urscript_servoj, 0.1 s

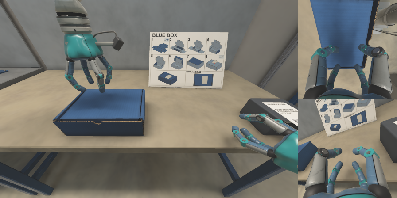R joints 69 48 -147 132 -45 -104 -63, 344 -267 869, 94 21 -28, -18 -41 -89, 40, tips 0 -27 123, 26 0 123, 0 26 123, -26 0 123. L joints 76 48 -74 104 -93 85 -64, 433 162 950, -4 0 -100, -70 -71 3, 66, tips 0 44 123, 35 0 123, 0 -36 124, -36 0 123. Torso joints 480. Base. Head 0 36. Camera 164 0 1089, 81 0 -59, 0 -100 0
servoj([1.2078, 0.8421, -2.5600, 2.2997, -0.7936, -1.8139, -1.0941]) # right
rq_move(175) # right
set_thumb([0.000, -0.027, 0.123]) # right
set_index([0.026, 0.000, 0.123]) # right
set_middle([0.000, 0.026, 0.123]) # right
set_ring([-0.026, 0.000, 0.123]) # right
servoj([1.3310, 0.8339, -1.2875, 1.8109, -1.6157, 1.4911, -1.1107]) # left
rq_move(122) # left
set_thumb([0.000, 0.044, 0.123]) # left
set_index([0.035, 0.000, 0.123]) # left
set_middle([0.000, -0.036, 0.124]) # left
set_ring([-0.036, 0.000, 0.123]) # left
set_torso([0.480])
set_base([0.000, 0.000, 0.0000])
set_head([0.0005, 0.6286])

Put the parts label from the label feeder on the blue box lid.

servoj([1.1233, 0.8767, -2.5596, 2.2475, -0.9483, -1.8428, -1.2291]) # right
set_thumb([0.000, -0.026, 0.123]) # right
set_ring([-0.027, 0.000, 0.123]) # right
servoj([1.3318, 0.8377, -1.2869, 1.8054, -1.6204, 1.4887, -1.1195]) # left
rq_move(150) # left
set_thumb([0.000, 0.032, 0.123]) # left
set_index([0.032, 0.000, 0.123]) # left
set_middle([0.000, -0.032, 0.124]) # left
set_ring([-0.032, 0.000, 0.123]) # left
set_torso([0.482])
set_base([0.000, 0.000, -0.0001])
